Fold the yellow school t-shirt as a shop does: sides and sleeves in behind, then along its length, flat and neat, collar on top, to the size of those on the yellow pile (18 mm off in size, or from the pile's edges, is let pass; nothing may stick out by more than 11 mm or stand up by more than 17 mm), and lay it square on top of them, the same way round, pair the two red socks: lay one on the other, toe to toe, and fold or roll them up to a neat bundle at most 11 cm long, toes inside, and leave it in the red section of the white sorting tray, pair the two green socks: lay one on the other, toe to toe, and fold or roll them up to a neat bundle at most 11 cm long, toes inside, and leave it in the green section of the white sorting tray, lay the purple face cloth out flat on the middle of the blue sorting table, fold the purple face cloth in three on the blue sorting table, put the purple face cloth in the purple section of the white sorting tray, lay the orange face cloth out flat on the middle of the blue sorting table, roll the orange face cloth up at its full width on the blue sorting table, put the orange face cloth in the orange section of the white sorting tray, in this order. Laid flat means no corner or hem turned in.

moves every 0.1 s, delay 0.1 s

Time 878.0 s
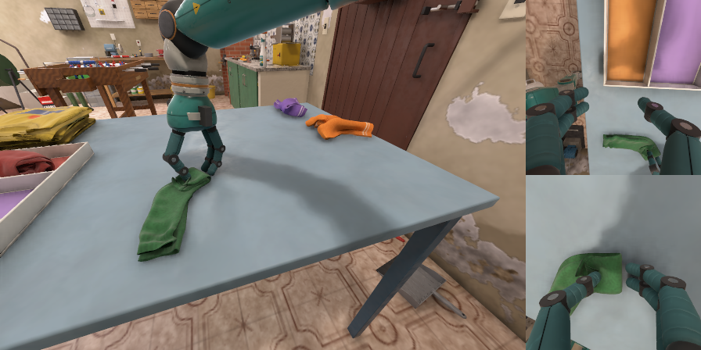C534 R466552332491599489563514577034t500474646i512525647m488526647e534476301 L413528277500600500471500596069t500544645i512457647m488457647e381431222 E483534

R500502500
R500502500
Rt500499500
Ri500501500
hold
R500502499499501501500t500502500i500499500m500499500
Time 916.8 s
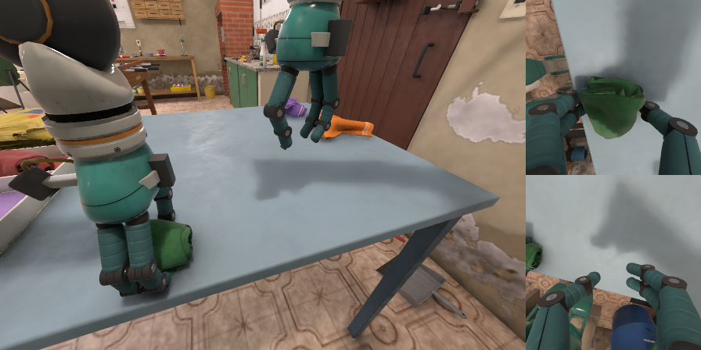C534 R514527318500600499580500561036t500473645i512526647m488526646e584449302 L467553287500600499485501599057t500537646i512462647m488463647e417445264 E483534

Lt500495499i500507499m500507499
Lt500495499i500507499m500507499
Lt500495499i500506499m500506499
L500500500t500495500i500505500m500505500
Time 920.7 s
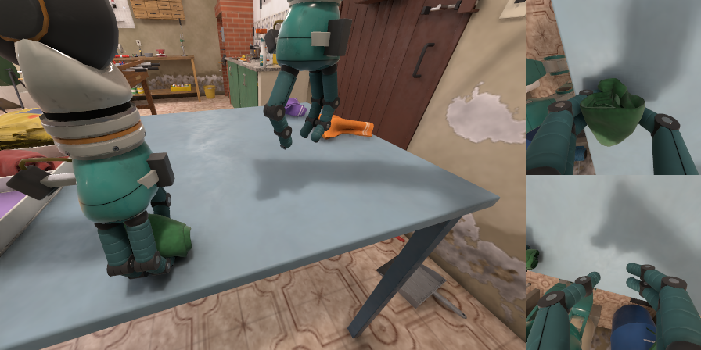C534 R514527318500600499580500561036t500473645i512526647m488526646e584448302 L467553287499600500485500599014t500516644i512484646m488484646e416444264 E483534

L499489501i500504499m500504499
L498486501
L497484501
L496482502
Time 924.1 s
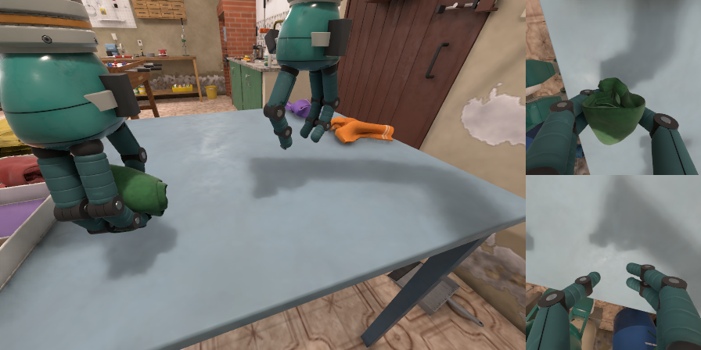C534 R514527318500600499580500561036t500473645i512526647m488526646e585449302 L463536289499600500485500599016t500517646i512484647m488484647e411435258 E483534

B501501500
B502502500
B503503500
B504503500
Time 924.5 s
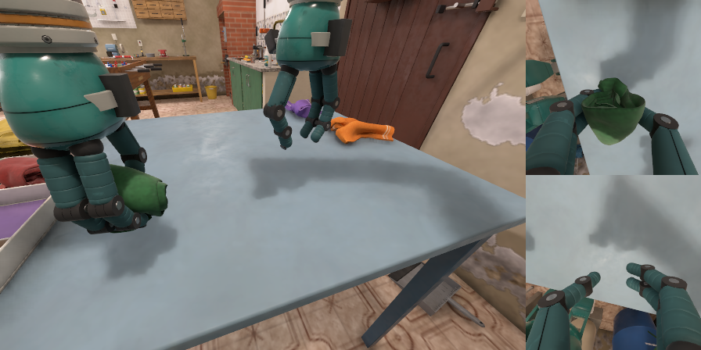C534 R514527318500600499580500561036t500473645i512526647m488526646e584449303 L463536289499600500485500599016t500517646i512484647m488484647e410435258 E483534

B505504500
B506505500
B507506500
B508506500
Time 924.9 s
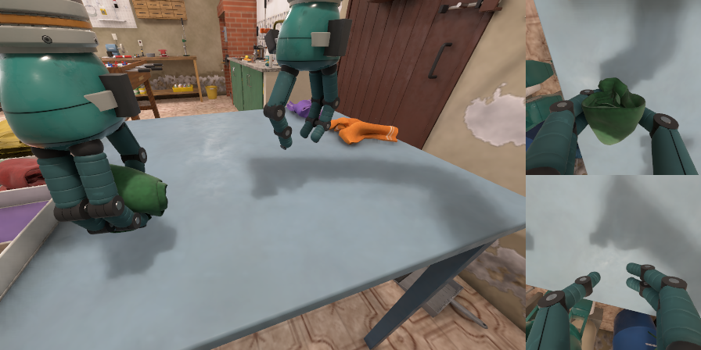C534 R514527318500600499580501561036t500473645i512526647m488526646e584449303 L463536289499600500485500599016t500517646i512484647m488484647e410435258 E483534

B508506500
B508506500
B508507500
B508507501
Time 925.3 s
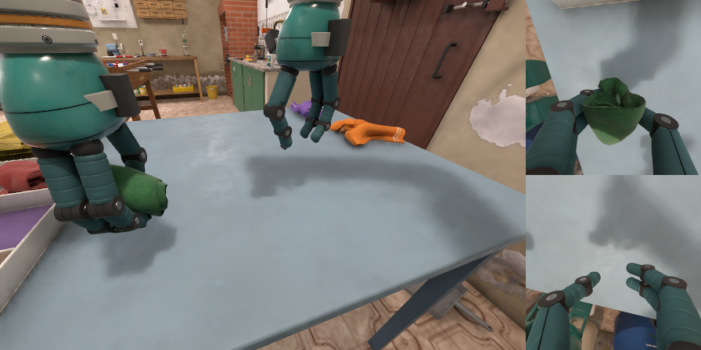C534 R514527318500600499580501561036t500473645i512526647m488526646e584448303 L463536289499600500485500599016t500517646i512484647m488484647e410435258 E483534

B507506501
B506505500
B506505499
B505505500
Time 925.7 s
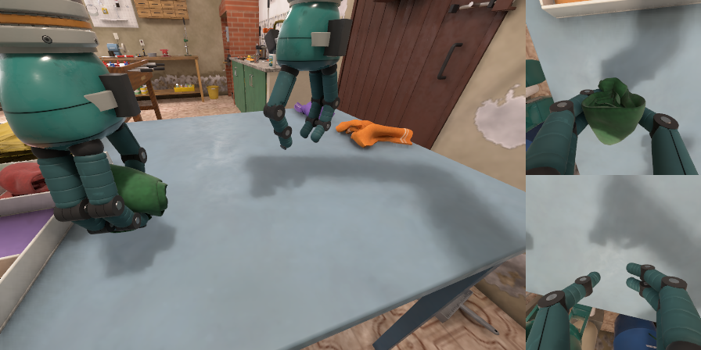C534 R514527318500600499580500561036t500473645i512526647m488526646e584448303 L463536289499600500485500599016t500517646i512484647m488484647e410435258 E483534

B504504500
B503502500
B502501500
hold
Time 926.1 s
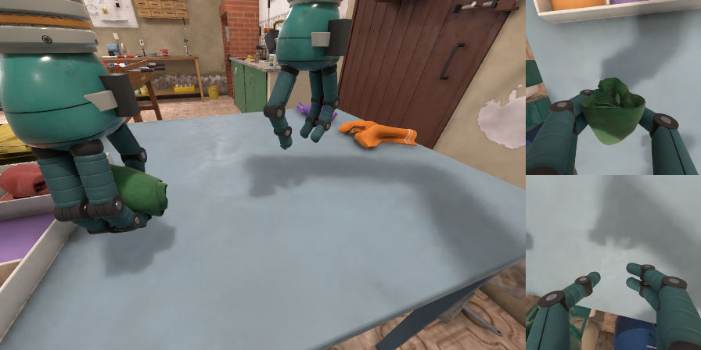C534 R514527318500600499580500561036t500473645i512526647m488526646e585448302 L463536289500600500485500599016t500517646i512484647m488484647e411435258 E483534

B501501500
B502502500
B503503500
B504503500
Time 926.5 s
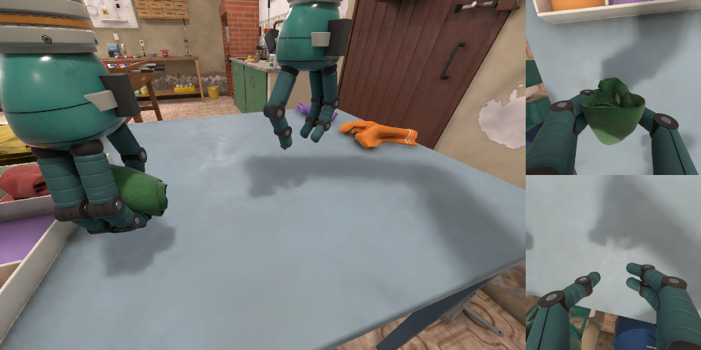C534 R514527318500600499580500561036t500473645i512526647m488526646e584449303 L463536289499600500485500599016t500517646i512484647m488484647e410435258 E483534

B506504500
B507505500
B507506500
B507506500
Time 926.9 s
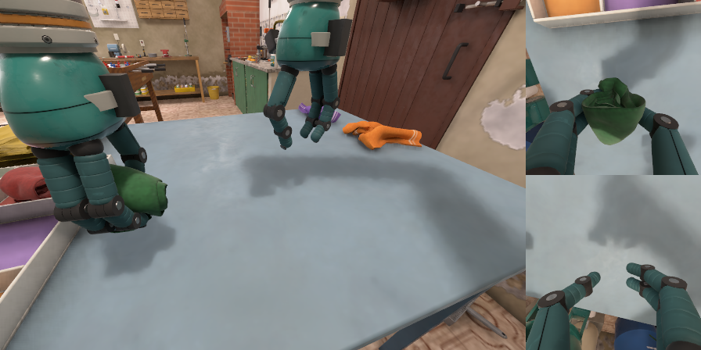C534 R514527318500600499580501561036t500473645i512526647m488526646e584449303 L463536289499600500485500599016t500517646i512484647m488484647e410435258 E483534

B508507500
B508507500
B508506500
B507506500
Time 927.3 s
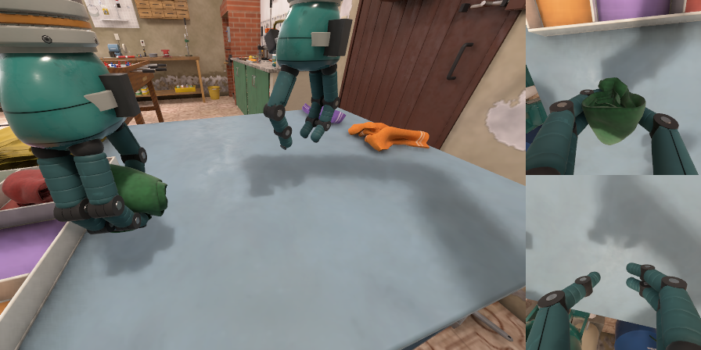C534 R514527318500600499580500561036t500473645i512526647m488526646e584449303 L463536289499600500485500599016t500517646i512484647m488484647e410435258 E483534

B507506500
B507506500
B506505500
B505504500
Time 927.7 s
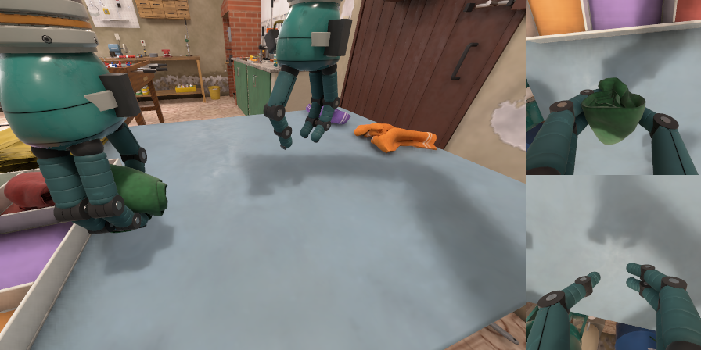C534 R514527318500600499580500561036t500473645i512526647m488526646e584449303 L463536289499600500485500599016t500517646i512484647m488484647e410435258 E483534

B504503500
hold
B501501500
hold
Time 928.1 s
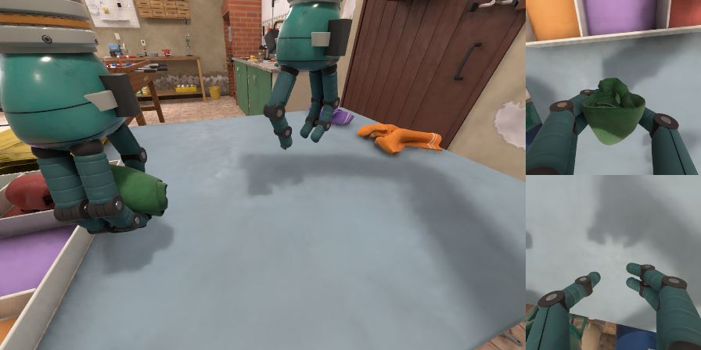C534 R514527318500600499580500561036t500473645i512526647m488526646e584448302 L463536289499600500485500599016t500517646i512484647m488484647e411435258 E483534

B502502500
B504503500
B506505500
B507506500
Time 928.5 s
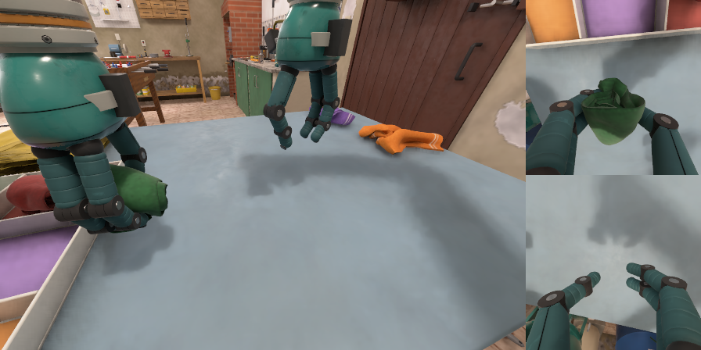C534 R514527318500600499580501561036t500473645i512526647m488526646e584449302 L463536289499600500485500599016t500517646i512484647m488484647e411435258 E483534

B507506500
B507505500
B505504500
B503503500
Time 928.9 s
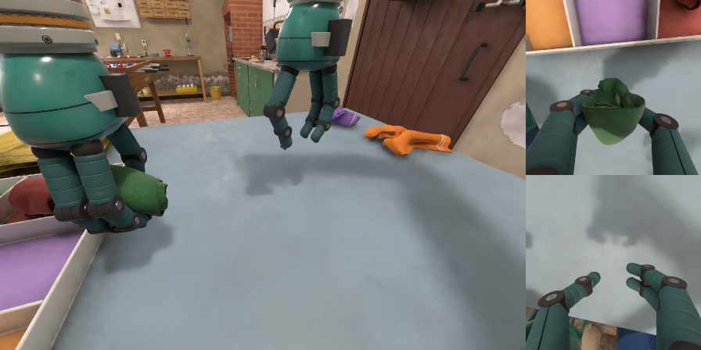C534 R514527318500600499580500561036t500473645i512526647m488526646e585449302 L463536289499600500485500599016t500517646i512484647m488484647e411435257 E483534

hold
hold
hold
hold
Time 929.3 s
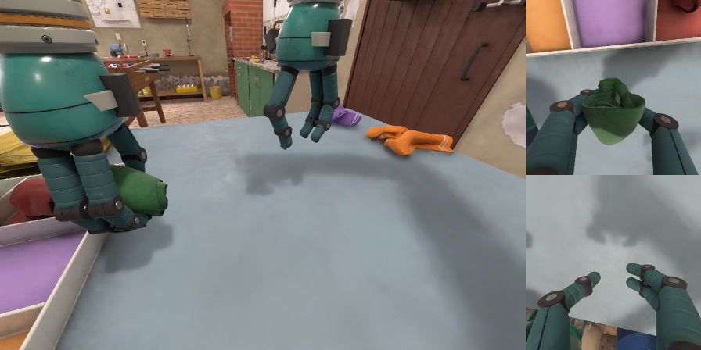C534 R514527318500600499580500561036t500473645i512526647m488526646e584449302 L463536289499600500485500599016t500517646i512484647m488484647e411435258 E483534

hold
hold
E510498
E535493
E568487
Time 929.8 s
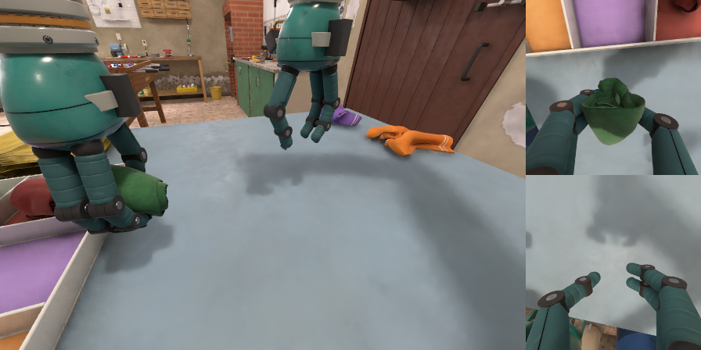C534 R516527317500600499581500559036t500473645i512526647m488526646e586449301 L464536290499600500487500599016t500517646i512484647m488484647e411435259 E484534

E601481
E621477
E626476
E613479
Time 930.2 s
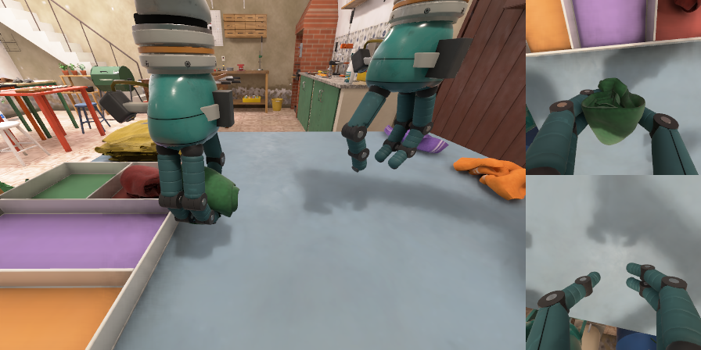C529 R551529302500600499598500521036t500473645i512526647m488526646e608450259 L492538298499600500528500596016t500517646i512484647m488484647e432437292 E508530

E584485
hold
hold
hold
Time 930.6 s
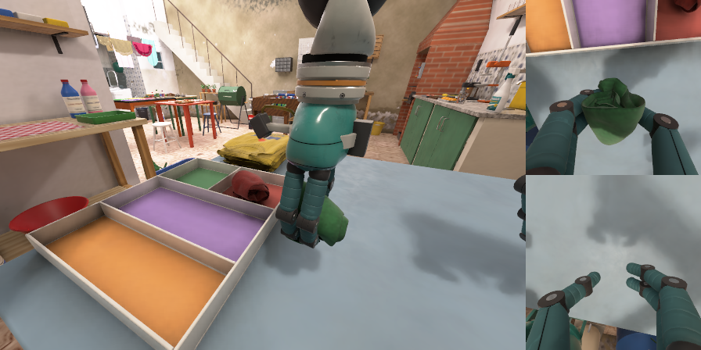C526 R573530280499600500599500487036t500473645i512526647m488526646e612452219 L517540296499600500559500581016t500517646i512484647m488484647e458438311 E528526

hold
hold
hold
hold
L496499505500501500500
